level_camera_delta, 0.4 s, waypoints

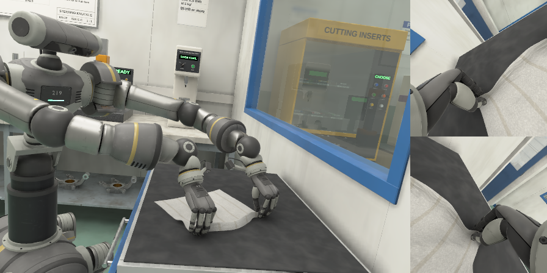R 36 368 659, 1 100 -1, 59 -2 -81, 0, tips 12 32 105, 18 42 105, 4 41 106, -10 38 103, -23 40 92. L 206 368 783, 1 100 -1, -59 2 81, 0, tips 12 -30 104, 17 -41 105, 3 -39 106, -10 -38 102, -23 -40 92. Camera 383, 2 20 98, 99 -12 0

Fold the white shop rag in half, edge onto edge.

R499498501500501500500t505536478i497478488m501488493r500500500l500500500 L499500502501500500500t505465481i497521488m503511493r500500500l500499500
